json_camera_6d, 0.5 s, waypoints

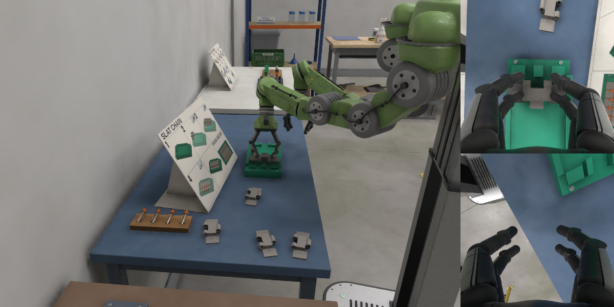R 302 -111 1584, 2 90 43, -88 -19 44, 63, tips 18 -40 147, 18 40 146, -18 40 146, -18 -40 146. L 134 3 1387, -4 100 2, -99 -4 12, 41, tips 18 28 147, 18 -29 146, -18 -31 147, -18 31 147. Base. Camera 672, -2 -90 -43
{"right": {"position": [0.302, -0.111, 1.584], "rotation": [-0.481, 0.382, -0.789, -0.877, -0.193, 0.441], "gripper": 0.063, "thumb": [0.018, -0.040, 0.147], "index": [0.018, 0.040, 0.146], "middle": [-0.018, 0.040, 0.146], "ring": [-0.018, -0.040, 0.146]}, "left": {"position": [0.134, 0.003, 1.387], "rotation": [-0.117, 0.018, -0.993, -0.992, -0.041, 0.116], "gripper": 0.041, "thumb": [0.018, 0.028, 0.147], "index": [0.018, -0.029, 0.146], "middle": [-0.018, -0.031, 0.147], "ring": [-0.018, 0.031, 0.147]}, "base": [0.000, 0.000, 0.000]}

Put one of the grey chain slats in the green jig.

{"right": {"position": [0.302, -0.111, 1.584], "rotation": [-0.481, 0.383, -0.789, -0.877, -0.194, 0.440], "gripper": 0.063, "thumb": [0.018, -0.040, 0.147], "index": [0.018, 0.040, 0.146], "middle": [-0.018, 0.040, 0.146], "ring": [-0.018, -0.040, 0.146]}, "left": {"position": [0.131, 0.015, 1.392], "rotation": [-0.118, 0.025, -0.993, -0.992, -0.037, 0.117], "gripper": 0.041, "thumb": [0.018, 0.029, 0.147], "index": [0.018, -0.029, 0.146], "middle": [-0.018, -0.006, 0.140], "ring": [-0.018, 0.006, 0.140]}, "base": [0.000, 0.000, 0.000]}
